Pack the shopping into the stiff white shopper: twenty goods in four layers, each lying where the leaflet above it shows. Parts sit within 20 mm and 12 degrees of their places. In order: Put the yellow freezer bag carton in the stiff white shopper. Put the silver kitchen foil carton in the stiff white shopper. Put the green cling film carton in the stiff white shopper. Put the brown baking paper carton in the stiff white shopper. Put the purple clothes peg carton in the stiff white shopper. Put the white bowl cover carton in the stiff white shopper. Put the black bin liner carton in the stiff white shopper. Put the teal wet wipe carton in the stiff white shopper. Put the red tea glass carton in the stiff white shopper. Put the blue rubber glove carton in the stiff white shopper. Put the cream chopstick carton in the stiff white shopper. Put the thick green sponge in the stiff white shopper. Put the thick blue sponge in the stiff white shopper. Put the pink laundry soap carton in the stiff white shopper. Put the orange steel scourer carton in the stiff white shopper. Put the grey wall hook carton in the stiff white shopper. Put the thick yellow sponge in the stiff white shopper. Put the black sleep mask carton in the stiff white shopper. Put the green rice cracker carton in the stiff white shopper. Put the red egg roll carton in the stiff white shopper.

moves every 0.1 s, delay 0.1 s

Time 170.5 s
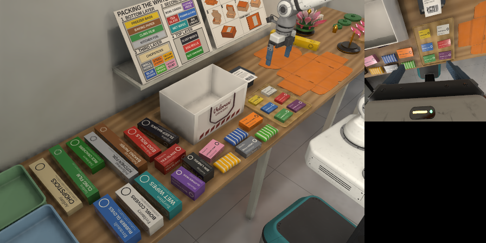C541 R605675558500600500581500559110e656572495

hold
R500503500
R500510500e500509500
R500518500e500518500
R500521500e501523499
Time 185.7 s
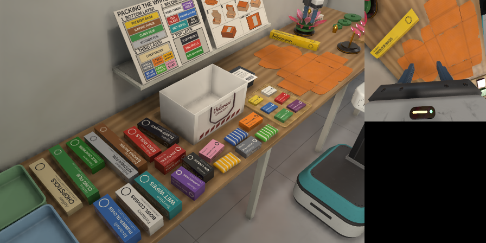C541 R681686692500600499532500405058e718599612

R503515536501521500500
R502517535500521500500
R502519534500521500500
R502521534501520500500
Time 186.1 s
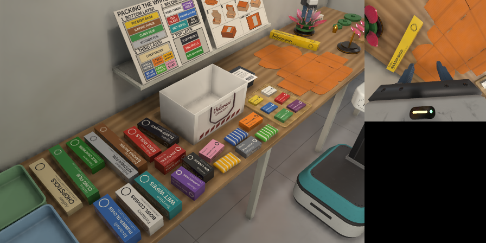C541 R682693709500600499499499400058e716613627

R503523532501520500500
R503525531501520500500
R503528530500521500500
R502529529500521500500
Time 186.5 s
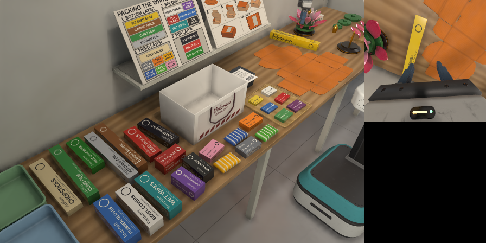C541 R683701720500600500475500403058e715624635

R502532527500520500500
R501532525501519500500
R501527520501516500500
R501518515501511500500
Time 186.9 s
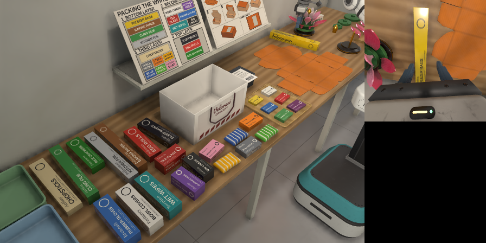C541 R684713731500600499448499414058e714643644

R501510508500506500500
hold
R500501501500501500500
hold
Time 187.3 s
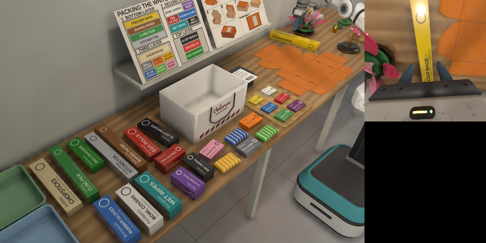C541 R684719735500600500439499421058e713653648

hold
hold
hold
hold
R500512499500499500500
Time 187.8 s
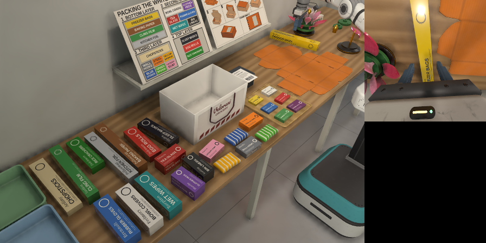C541 R684719736500600500439500421058e714653648

R501525498
R501538498500498500500
R501540499
R501536499
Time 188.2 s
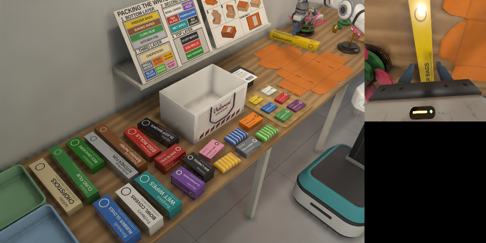C541 R685729735500600500441500419058e713654648

R501526499
R500513500
R500505500
hold
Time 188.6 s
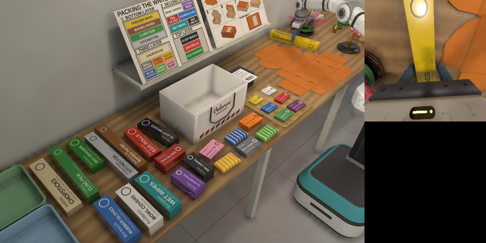C541 R685739735500600500441500419058e713659649

R500499500501500500480
R500499500
hold
hold
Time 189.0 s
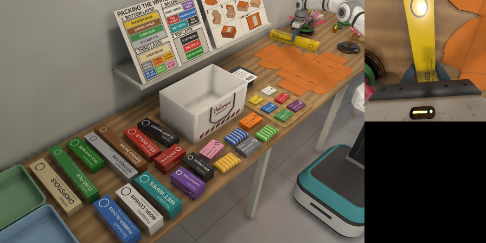C541 R685739735500600501441500419045e713658649

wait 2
R500498500
R500489500500500499490
R500476500
R499458500500500500500
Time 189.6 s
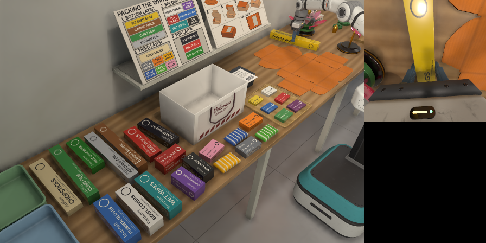C541 R685738735500600500441500419045e713657649

R500448500
R500450500
R500463500
R499481500
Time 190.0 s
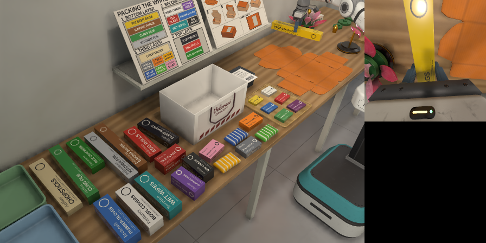C541 R685720735500600501441501419044e714650647

R500492500
hold
hold
hold
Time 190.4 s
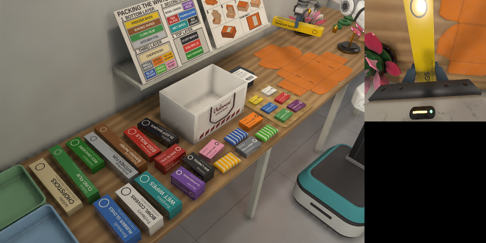C541 R685715735500600500441500419044e714649647

R500494500500496500500
R500487499500492500500
R501477499500486500500
R501471498500483500500
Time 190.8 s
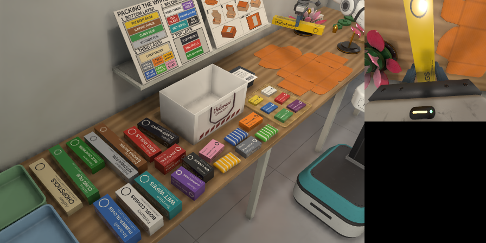C541 R685712735500600500447500415044e714648646

R502469498500480500500
R503469497500480500500
R505470496500479500500
R506472495500479500500
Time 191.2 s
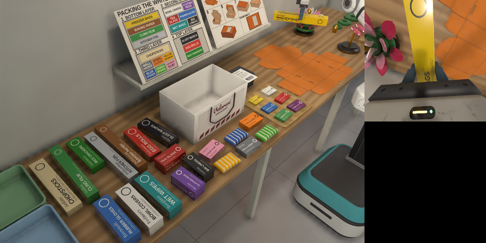C541 R686700734500600500472500404044e715644645

R507474494500479500500
R508476492499480500500
R509478491499480500500
R510479490500480500500
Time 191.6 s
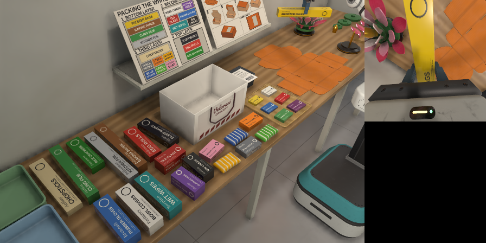C541 R689690731500600500501500400044e716637643

R512482489500480500500
R514483487500480500500
R516487486500480500500
R517488484500479500500
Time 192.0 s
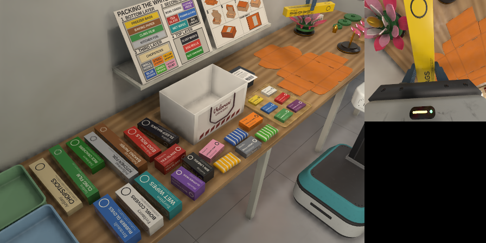C541 R694683727500600500530500405045e719627638

R519491483500480500500
R519493483500481500500
R517496485499484500500
R513497488499489500500
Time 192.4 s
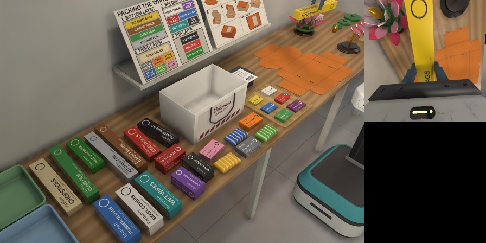C541 R702680720500600501555501416044e724615631

R506499493500494500500
R502499497
hold
hold
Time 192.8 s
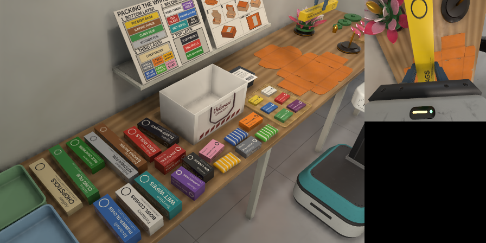C541 R704680718500600500562500421044e726611628

hold
B501500500
B504500500
B508500500
B512500501
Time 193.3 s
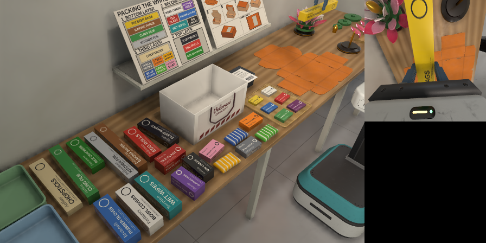C541 R703680717500600500561500421044e726611628

B516500501
B520500502
B525500502
B529500503
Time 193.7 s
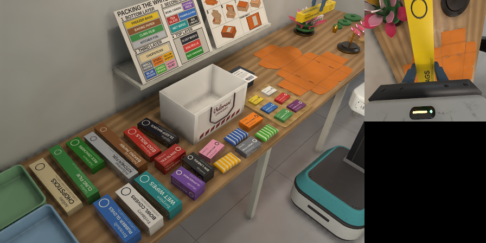C541 R698680713500600500561500421044e721611624

B533500503
B537500504
B541500505
B545500505
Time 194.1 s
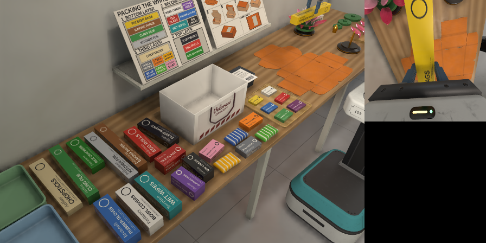C541 R687680704500600500561500421044e711611615

B548500505
B551500506
B555500506
B558500506
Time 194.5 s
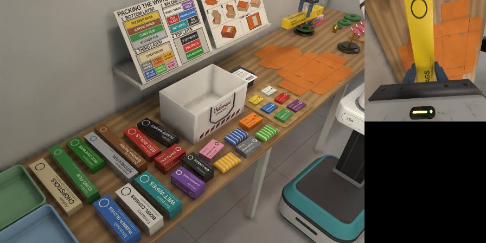C541 R671680691500600500562500421044e696611603

B560500507
B562501508
B564501508
B566501507
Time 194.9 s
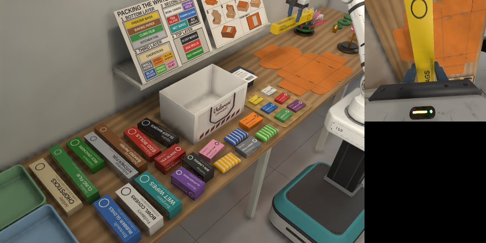C541 R652680674500600500563500422044e678611587

B568501507
B569501507
B570501507
B571501508
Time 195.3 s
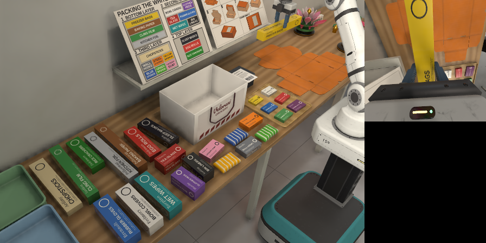C541 R630680656500600500563500423044e657611569

B572501508
B573500507
B573500507
B572500508
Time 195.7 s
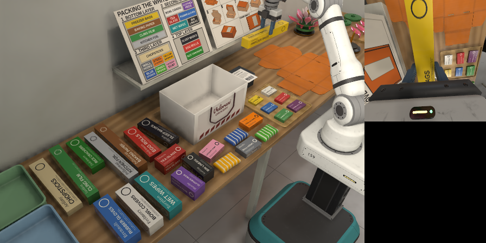C541 R604680633500600500564500423044e629611544

B572501509
B571501509
B570501508
B569500508
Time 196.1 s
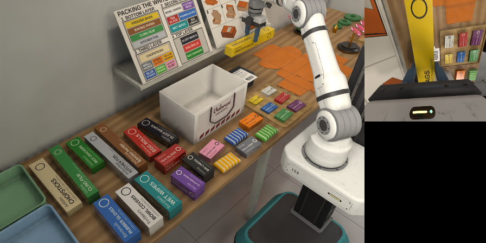C541 R584680615500600500565500424044e613611529

B568500508
B566501508
B563501508
B561501508
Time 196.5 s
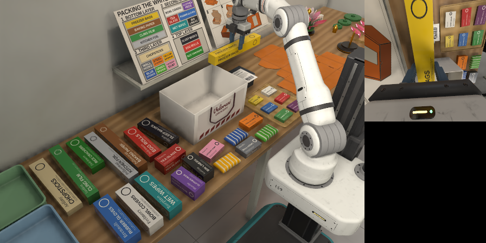C541 R561680594500600500566500424044e588611506

B559501507
B556501507
B552500507
B550500507
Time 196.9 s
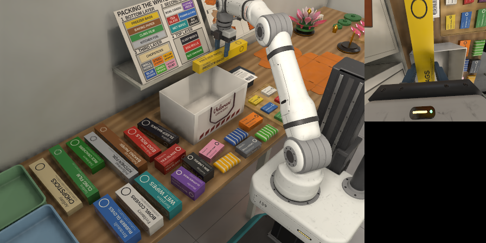C541 R545680580500600500566500425044e575611493

B547500507
B543500507
B539500507
B536501507
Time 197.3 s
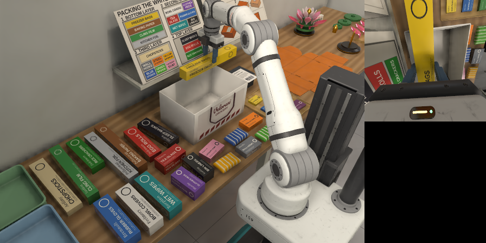C541 R531680567500600500566500425044e561611480

B532500507
B527500506
B523500505
B519500505
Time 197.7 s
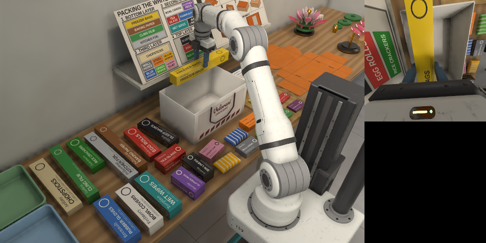C541 R521680558500600500567500426044e551611471

B515500505
B511500505
hold
hold
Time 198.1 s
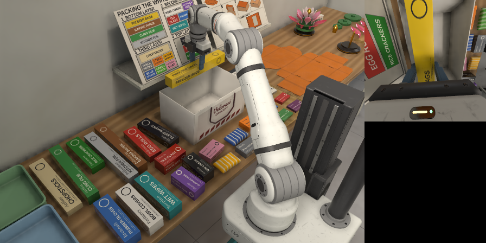C541 R517680554500600500567500426044e546611466

hold
R502508500 B500500500
R502518499
R504534500499499500500
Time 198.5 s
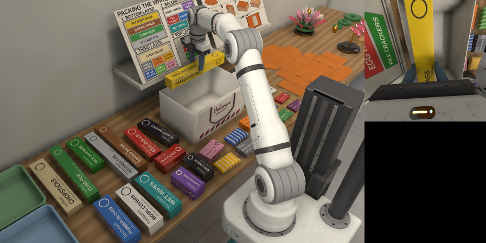C541 R517682553500600500567500426044e546611466

R505544501
R504552500
R502554500
R500554499
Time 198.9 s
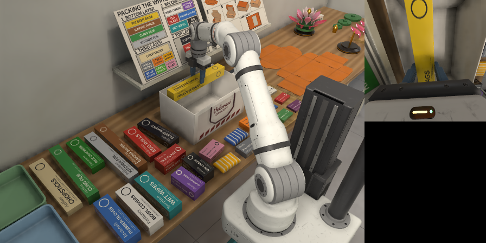C541 R519701554500600499568500426044e546614469

R500553500
R500550499
R501546500
R501540499
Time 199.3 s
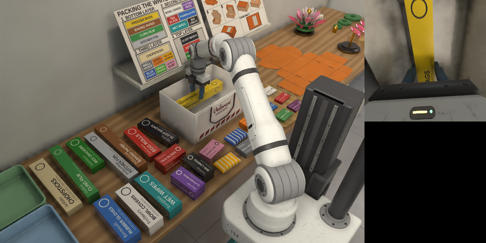C541 R519722554500600499568500426044e544622474

R500533499
R500523500
R500514500
R500507500
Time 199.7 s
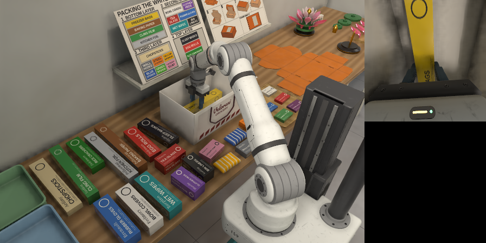C541 R519735554500600499568500426044e543628478

R500503500
R499501500
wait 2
R500501500500500500515
R500501500500500500508
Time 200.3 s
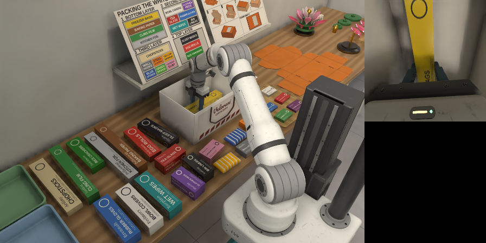C541 R519736554500600500568500426044e543629479

hold
hold
R500494499
R500485499
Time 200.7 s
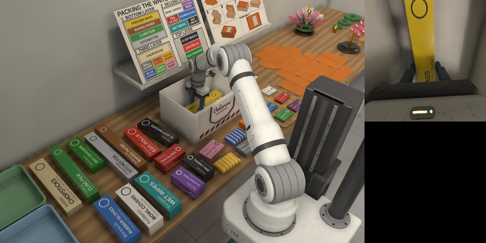C541 R519736554500600500568500426052e543630479

R501471499
R502458498
R504447496
R505442494
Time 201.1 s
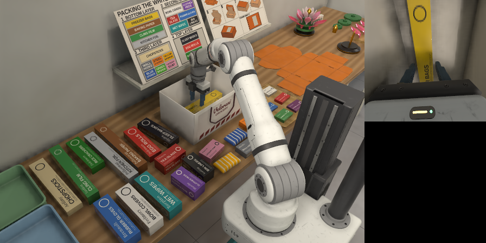C541 R519726554500600500568500426052e544624475

R502442490500498500500
R495445484500495500500
R484455476500490500497
R474469470499484500507
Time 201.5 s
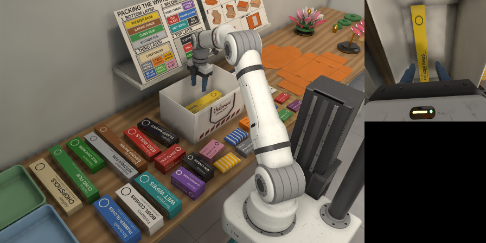C541 R520703550500600500570500428052e546612467

R466484465499481500500
R463495464499479500500
R462500463500479500500
R461501464500479500500
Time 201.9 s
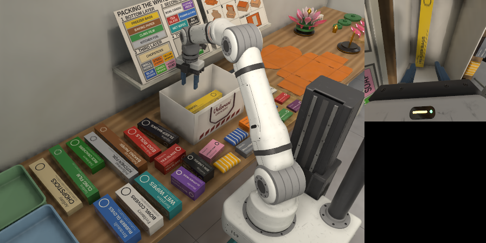C541 R508695537500600500585500448049e542604457

R461502464500479500500
R460502464500479500500
R460503464500480500500
R458504465500480500500
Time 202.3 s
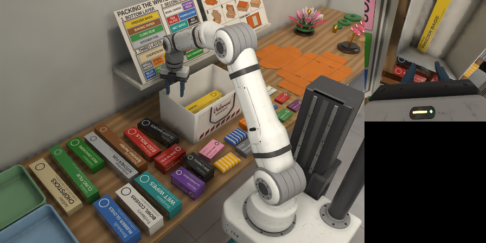C541 R490696520500600500598500478049e534600447

R457506465499479501500
R456510465499479500500
R455514464500479500500
R455517464500479500500
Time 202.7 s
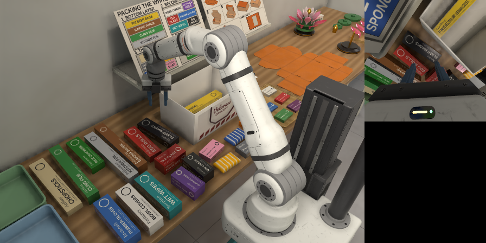C541 R475698508500600500600500504049e528600443

R456519464500480501500
R457520464499480501500
R457520463500479501500
R457521463500479500500
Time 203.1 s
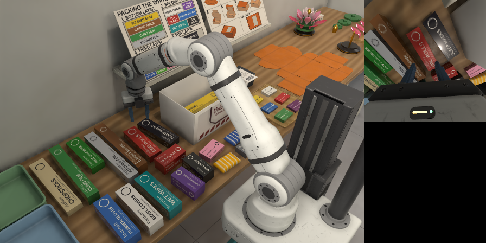C541 R457706493500600500595500532049e518604439

R458522464500479500500
R458522464500480500500
R463519468500482501500
R472514476500486501500
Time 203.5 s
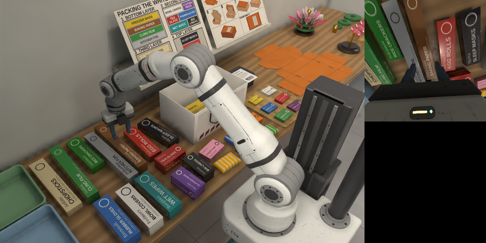C541 R439714479501600500582499558049e507610435

R483509486499491501500
R492505493
R497502497500499500500
hold
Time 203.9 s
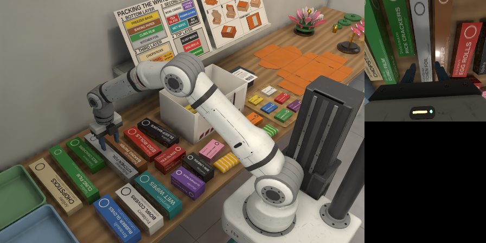C541 R431719471500600500572500569049e502614432

hold
hold
R501512500
R502525500
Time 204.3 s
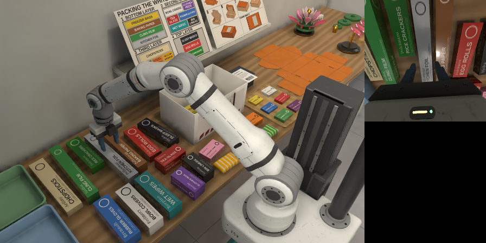C541 R431719471500600500572500569049e501614432

R502536500
R501537500
R501533499
R500525500
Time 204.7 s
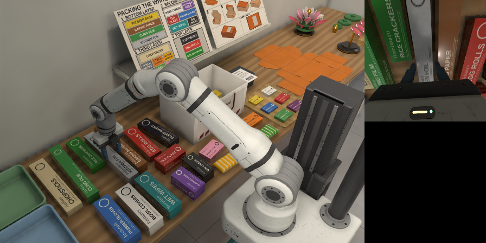C541 R431733471500600500572500569049e498620434

R500513500
hold
hold
R500500500500500500488
hold
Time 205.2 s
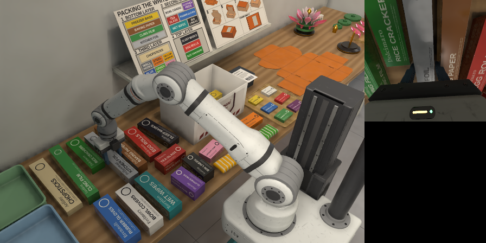C541 R431738471500600500572500569049e496623435

hold
R500499499
hold
hold
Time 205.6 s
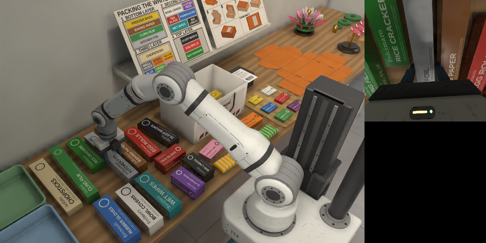C541 R431738471500600500572500569048e496623435

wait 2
R500499500
R500492500
R500483500
R500469500
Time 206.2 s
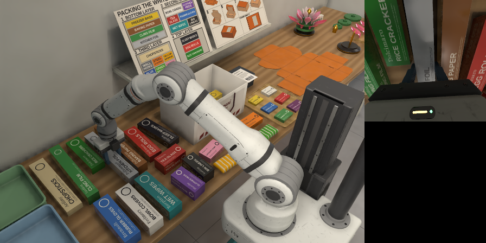C541 R431737471500600500572500569045e496622435

R500461500
R500463501
R500474501
R500487500
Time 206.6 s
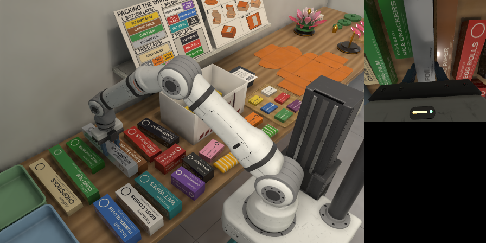C541 R432724471500600500572500569045e500616433

R500495500
hold
hold
hold
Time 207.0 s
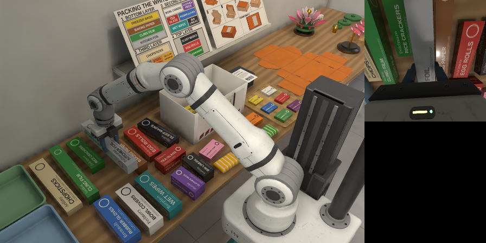C541 R431721471500600500572500569045e501614432

hold
R505494498500503500500
R512488497500507500500
R521478496500513501500
R528472495500517500500
